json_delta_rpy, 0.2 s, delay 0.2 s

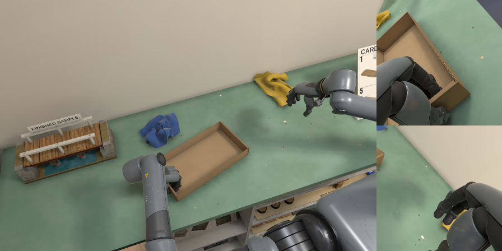R 520 -159 170, 0 0 -100, 98 18 0, 52, tips 17 12 123, 27 81 124, 6 81 125, -16 81 121. L 479 388 23, -1 9 -100, -16 98 9, 0, tips 17 -38 122, 24 -55 123, 6 -54 122, -13 -53 121. Camera -50 464 1027, 60 -19 -77, -38 -92 -7

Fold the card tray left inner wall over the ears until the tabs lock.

{"right": {"grip": 0.55}, "left": {"position": {"x": -2.6, "y": 24.2, "z": 0.0}, "rotation": {"roll": 0.0, "pitch": -0.1, "yaw": 0.7}}}
